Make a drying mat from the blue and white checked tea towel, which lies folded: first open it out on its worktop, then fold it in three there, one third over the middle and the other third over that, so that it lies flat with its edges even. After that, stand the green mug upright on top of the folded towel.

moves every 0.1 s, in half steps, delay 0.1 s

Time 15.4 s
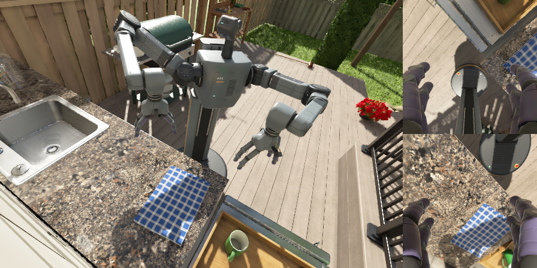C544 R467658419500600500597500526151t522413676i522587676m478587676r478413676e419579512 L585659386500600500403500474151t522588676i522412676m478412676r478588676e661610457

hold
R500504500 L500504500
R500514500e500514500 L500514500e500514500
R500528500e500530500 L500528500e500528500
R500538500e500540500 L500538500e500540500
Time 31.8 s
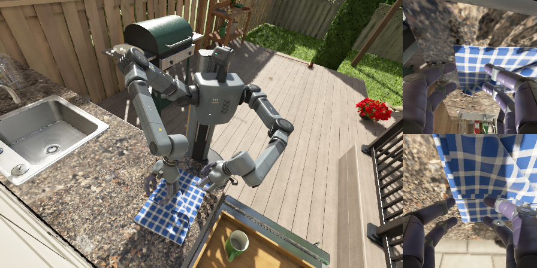C544 R480699357478593469586503450053t522464676i522536676m478536676r478464676e438600459 L531698379458588521459502409054t522536676i522464676m478464676r478537676e631658440

R494534496500498500500 L496540506500506500500
R497530495499496498500 L497534504500504500500
R499522498499498498500 L499526503
R501516502 L501516502
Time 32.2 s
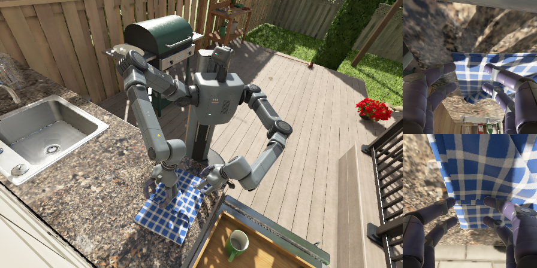C544 R479705356480593469587503451053t522464676i522536676m478536676r478464676e437602457 L530706380459588523456503410054t522536676i522464676m478464676r478537676e631661441

R501508502 L501508502
hold
Ri500501500
hold
Rt500504500i500496500m500495500r500505500 Lt501495500i500505500m500504500r500495500
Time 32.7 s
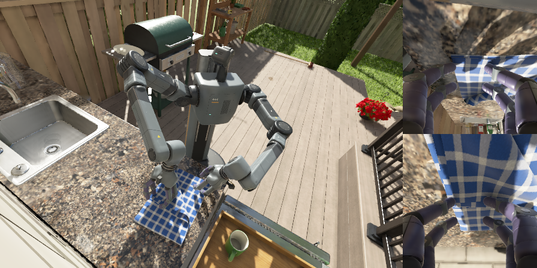C544 R479706356480593468587502451053t522464676i522536676m478536676r478464676e437602457 L530706380458588522456502410054t522537676i522464676m478464676r478537676e632662441

R504502498t500505500 L499506498m500505500r500494500
R505502497t500505500i500495500m500495500r500505500 L498506496t500494500i500506500m500505500r500494500
R504502495t500505500i500495500m500495500r500505500 L497506495t500494500i500506500m500505500r500494500
R504502495t500505500i500495500m500495500r500505500 L497506495t500495500i500506500m500505500r500494500
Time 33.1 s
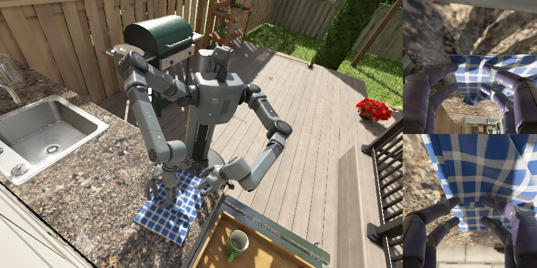C544 R480706355480593468587502451042t522470676i522531676m478530676r478470676e438602456 L530706379458588522456501410042t522531676i522470676m478469676r478530676e631662440

R504502498t500505500i500496500m500495500r500505500 L498504496t500495500i500506500m500505500r500494500
R504502498t500505500i500496500m500495500r500505500 L498504496t500495500i500506500m500505500r500494500
R505502497t500505500i500496500m500495500r500505500 L497506495t501495500i500506500m500505500r500494500
R505502497t500505500i500496500m500495500r500505500 L497504495t501495500i500506500m500505500r500494500
